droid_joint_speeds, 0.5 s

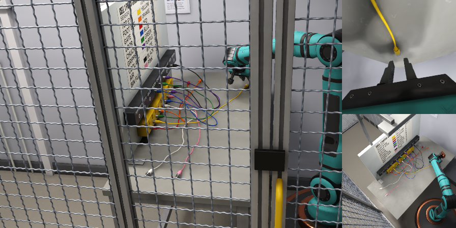R joints 18 -1 113 -46 62 91, 599 -318 47, 2 -66 -75, 100 2 0, 27. Camera -253 1452 901, 54 -70 -47, -82 -57 -9

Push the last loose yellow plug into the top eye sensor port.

[-0.02, 0.03, 0.08, -0.06, -0.06, 0.11, 0.76]
